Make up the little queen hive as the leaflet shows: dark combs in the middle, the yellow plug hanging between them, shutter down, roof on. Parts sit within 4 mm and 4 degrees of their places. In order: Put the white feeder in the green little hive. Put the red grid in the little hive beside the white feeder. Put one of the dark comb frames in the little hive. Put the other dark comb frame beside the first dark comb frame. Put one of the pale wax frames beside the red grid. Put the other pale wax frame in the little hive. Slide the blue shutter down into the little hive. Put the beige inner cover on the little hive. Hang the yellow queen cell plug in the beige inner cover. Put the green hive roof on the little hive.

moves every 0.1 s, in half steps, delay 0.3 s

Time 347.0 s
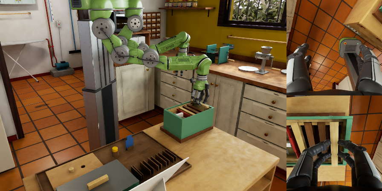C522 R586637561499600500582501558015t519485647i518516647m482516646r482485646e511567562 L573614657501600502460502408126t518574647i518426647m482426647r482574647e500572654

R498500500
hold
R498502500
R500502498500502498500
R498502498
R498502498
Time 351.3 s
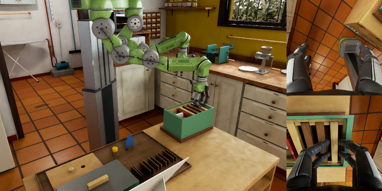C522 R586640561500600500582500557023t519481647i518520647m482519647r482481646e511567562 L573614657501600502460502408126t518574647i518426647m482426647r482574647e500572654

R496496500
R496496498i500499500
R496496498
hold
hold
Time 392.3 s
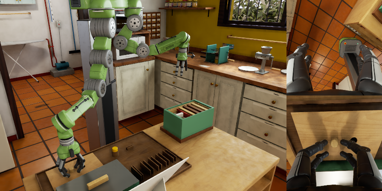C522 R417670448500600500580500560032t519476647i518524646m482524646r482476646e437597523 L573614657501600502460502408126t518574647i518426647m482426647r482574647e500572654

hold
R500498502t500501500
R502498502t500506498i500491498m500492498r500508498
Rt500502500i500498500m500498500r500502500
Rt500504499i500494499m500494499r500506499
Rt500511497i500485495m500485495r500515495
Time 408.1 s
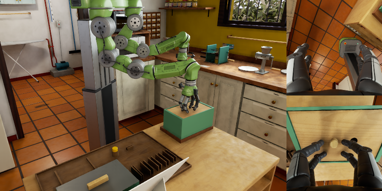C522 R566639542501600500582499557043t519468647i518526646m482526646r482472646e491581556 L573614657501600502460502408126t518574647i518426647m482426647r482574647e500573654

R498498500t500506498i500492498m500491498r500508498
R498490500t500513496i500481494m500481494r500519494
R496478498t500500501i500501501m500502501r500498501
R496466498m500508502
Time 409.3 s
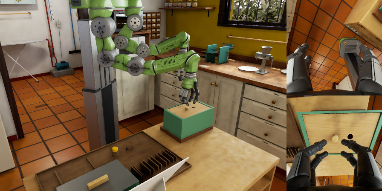C522 R565626542500600500582500557037t519474647i518526647m482526647r482474647e491576555 L573614657501600502460502408126t518574647i518426647m482426647r482574647e500573654

R496498500
Rm500501500r500499500
Rt500491502i500509502m500510502r500490502
Rt500475504i500526504m500526504r500474504
Rt500461501i500537501m500537501r500461501
Rt500465497i500536497m500536497r500463497
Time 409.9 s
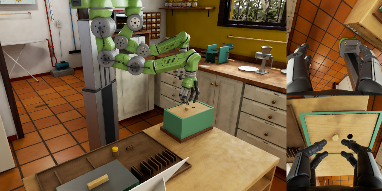C522 R565626542500600500582500557037t519473647i518527647m482526647r482474647e492575555 L573614657501600502460502408126t518574647i518426647m482426647r482574647e500573654

Rt500480496i500524496m500524496
Rt500490497
Rt500495499
hold
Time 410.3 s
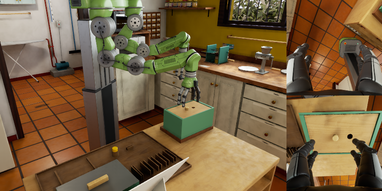C522 R565626542500600500582500557124t519430648i518570648m482570648r482430648e492575555 L573614657501600502460502408126t518574647i518426647m482426647r482574647e500573654

Rt500502500i500499500m500499500r500501500
R492500496t500513500i500494500m500494500r500507500
R482500489i500488500m500488500r500512500
R469500483t500510500i500489500m500489500r500511500
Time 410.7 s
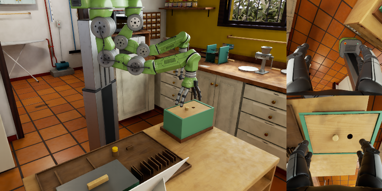C522 R565626542500600500582500557126t519426647i518573647m482573647r482427647e492575555 L573614657501600502460502408126t518574647i518426647m482426647r482574647e500573654

R457502478t500507499i500490499m500490499r500511499
R443502470t500506500i500490500m500489500r500511500
R431500463t500505500i500489500m500489500r500511500
R426500459t500505500i500488500m500488500r500512500
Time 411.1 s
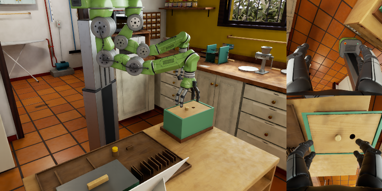C522 R560626539500600500582500557103t519441647i518560647m482559647r482441647e487577555 L573614657501600502460502408126t518574647i518426647m482426647r482574647e500573654

R424502459t500507500i500489500m500489500r500512500
R426502459t500508500i500489500m500489500r500512500
R427504459t500508500i500488500m500488500r500512500
R428504457t500508500i500488500m500488500r500512500
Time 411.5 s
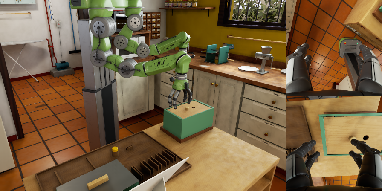C522 R545626531501600500582499557082t519448647i518546647m482545647r482456647e475580554 L573614657501600502460502408126t518574647i518426647m482426647r482574647e500573654

R426504457t500509500i500488500m500488500r500512500
R426506457t500510500i500490500m500495500r500505500e458514506
R424506457t500512500i500494500m500494500r500505500e460518506 Le502500500
R424510457t500512500i500496500
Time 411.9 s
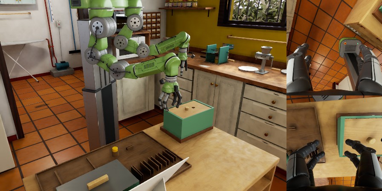C522 R531627523500600501582499557057t519459647i518532647m482531647r482470647e464582555 L573614657501600502460502408126t518574647i518426647m482426647r482574647e500573654

R426510457498500502500t500503499i500493498m500493498r500507498
R427514461t500501500i500499500m500499500r500501500
R427516461t500502500i500498500m500498500r500502500
R427520461t500511498i500489497m500489497r500511497
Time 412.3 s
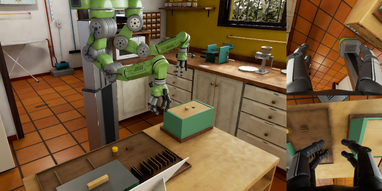C522 R517629515500600501582499557038t519472647i518525647m482526647r482474647e456585557 L573614657501600502460502408126t518574647i518426647m482426647r482574647e500573654

R427522461t500501500i500502500m500501500r500499500
R429524461t500500501m500503501
R431524459t500498501
R433524459
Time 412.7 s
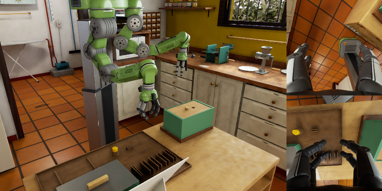C522 R503632507500600500582500557025t519477646i518518645m482519645r482482645e450588560 L573614657501600502460502408126t518574647i518426647m482426647r482574647e500573654

R431526461m500501500
R431528465
R433530467
R435532466
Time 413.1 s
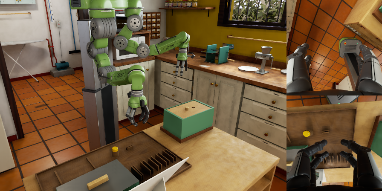C522 R489638499500600500582500557034t519475647i518525646m482524647r482476646e448591562 L573614657501600502460502408126t518574647i518426647m482426647r482574647e501573654

R437536466
R443540468
R447542472
R455540476
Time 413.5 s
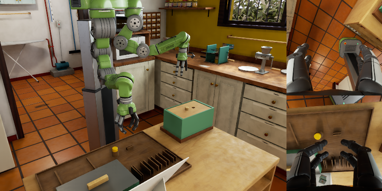C522 R475644492500600501582500557034t519475647i518525646m482525647r482475646e448594562 L573614657501600502460502408126t518574647i518426647m482426647r482574647e501573654

R463536481
R472530487
R478522491
R486512495
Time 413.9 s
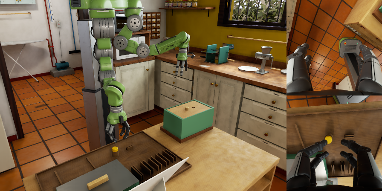C522 R465653486500600501582500557034t519475647i518525646m482525647r482475646e448597561 L573614657501600502460502408126t518574647i518426647m482426647r482574647e501573654

hold
hold
hold
hold
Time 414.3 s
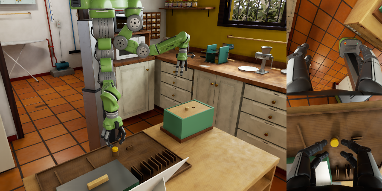C522 R461657484500600500582500557034t519475647i518525646m482525647r482475646e448598560 L573614657501600502460502408126t518574647i518426647m482426647r482574647e501573654

hold
R500500502
hold
R500500502
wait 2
